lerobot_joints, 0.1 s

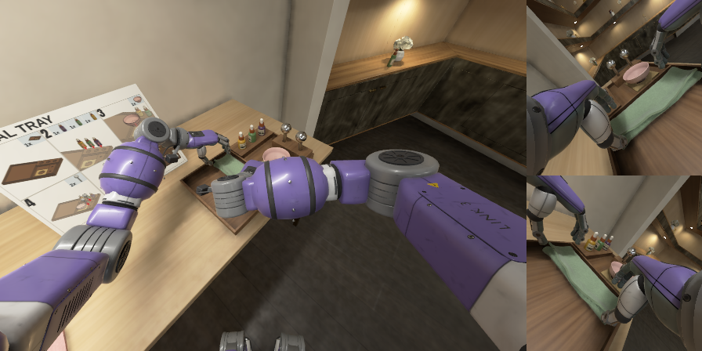R joints 93 8 -100 102 17 -103 110, 494 48 73, 26 -7 -96, 93 -26 27, 58, tips 15 10 124, 21 83 125, 4 83 125, -13 84 122. L joints 57 25 -10 77 65 -70 -49, 606 187 72, 17 -20 -97, -61 75 -26, 58, tips 15 -10 124, 21 -83 125, 4 -83 125, -12 -84 122. Torso joints 441. Base. Head 3 51. Camera 159 4 519, 63 3 -77, 5 -100 0
{"right_j1.pos": 92.8, "right_j2.pos": 8.5, "right_j3.pos": -100.0, "right_j4.pos": 101.8, "right_j5.pos": 16.7, "right_j6.pos": -102.7, "right_j7.pos": 110.2, "right_grip.pos": 61, "right_thumb_x.pos": 14.8, "right_thumb_y.pos": 10.1, "right_thumb_z.pos": 124.3, "right_index_x.pos": 21.2, "right_index_y.pos": 83.3, "right_index_z.pos": 125.1, "right_middle_x.pos": 4.3, "right_middle_y.pos": 83.1, "right_middle_z.pos": 125.1, "right_ring_x.pos": -12.6, "right_ring_y.pos": 84.1, "right_ring_z.pos": 121.6, "left_j1.pos": 56.9, "left_j2.pos": 24.6, "left_j3.pos": -9.9, "left_j4.pos": 77.1, "left_j5.pos": 65.4, "left_j6.pos": -69.8, "left_j7.pos": -49.0, "left_grip.pos": 60, "left_thumb_x.pos": 14.6, "left_thumb_y.pos": -10.3, "left_thumb_z.pos": 123.9, "left_index_x.pos": 21.0, "left_index_y.pos": -83.5, "left_index_z.pos": 125.0, "left_middle_x.pos": 4.0, "left_middle_y.pos": -83.1, "left_middle_z.pos": 125.2, "left_ring_x.pos": -12.2, "left_ring_y.pos": -83.7, "left_ring_z.pos": 121.8, "t1.pos": 440.8, "forward.pos": 0.0, "left.pos": 0.0, "turn_left.pos": 0.0, "pan.pos": 2.8, "tilt.pos": 50.6}

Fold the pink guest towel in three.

{"right_j1.pos": 93.7, "right_j2.pos": 9.4, "right_j3.pos": -96.7, "right_j4.pos": 103.5, "right_j5.pos": 20.8, "right_j6.pos": -103.1, "right_j7.pos": 107.8, "right_grip.pos": 59, "right_thumb_x.pos": 15.1, "right_thumb_y.pos": 11.0, "right_thumb_z.pos": 124.5, "right_index_x.pos": 21.2, "right_index_y.pos": 81.9, "right_index_z.pos": 125.1, "right_middle_x.pos": 4.3, "right_middle_y.pos": 81.6, "right_middle_z.pos": 125.1, "right_ring_x.pos": -12.6, "right_ring_y.pos": 82.6, "right_ring_z.pos": 121.6, "left_j1.pos": 58.6, "left_j2.pos": 25.9, "left_j3.pos": -11.4, "left_j4.pos": 79.6, "left_j5.pos": 63.3, "left_j6.pos": -73.4, "left_j7.pos": -43.9, "left_grip.pos": 59, "left_thumb_x.pos": 14.6, "left_thumb_y.pos": -12.4, "left_thumb_z.pos": 123.9, "left_index_x.pos": 21.1, "left_index_y.pos": -82.1, "left_index_z.pos": 125.0, "left_middle_x.pos": 4.1, "left_middle_y.pos": -81.6, "left_middle_z.pos": 125.2, "left_ring_x.pos": -12.2, "left_ring_y.pos": -82.1, "left_ring_z.pos": 121.8, "t1.pos": 440.9, "forward.pos": -0.1, "left.pos": 0.0, "turn_left.pos": 0.0, "pan.pos": 2.8, "tilt.pos": 50.6}
